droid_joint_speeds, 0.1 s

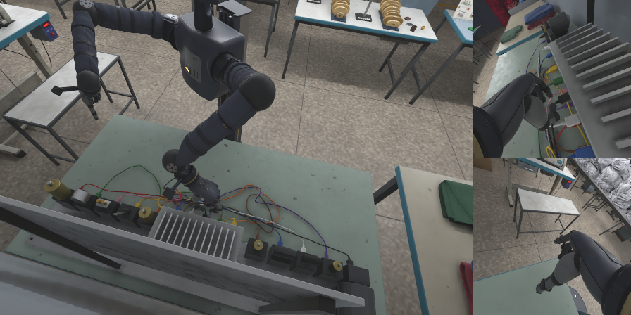R joints 110 22 -117 94 -91 103 -15, 544 -179 142, 16 -1 -99, -10 -99 0, 72, tips 15 -13 123, 15 105 124, 6 44 74, -10 40 66, -21 39 59. L joints -39 132 9 106 -90 80 -9, 438 507 112, 20 16 -97, 63 -78 0, 6, tips 17 -32 106, 18 -62 108, 6 -44 74, -10 -40 66, -21 -39 59. Torso joints 650. Base. Camera 583 766 862, -41 -40 -82, -75 66 5

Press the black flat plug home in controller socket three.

[0.00, 0.00, 0.00, 0.00, 0.00, 0.00, 0.00, 0.26, 0.000, 0.000, 0.000, 0.000, 0.000, 0.000, 0.000, 0.000, 0.000, 0.000, 0.000, 0.000, 0.000, 0.000, 0.000, -0.09, 0.00, 0.00, -0.03, -0.03, -0.06, 0.03, 0.94, 0.000, 0.000, 0.000, 0.000, 0.000, 0.000, 0.000, 0.000, 0.000, 0.000, 0.000, 0.000, 0.000, 0.000, 0.000, 0.000, 0.000, 0.000, 0.00]
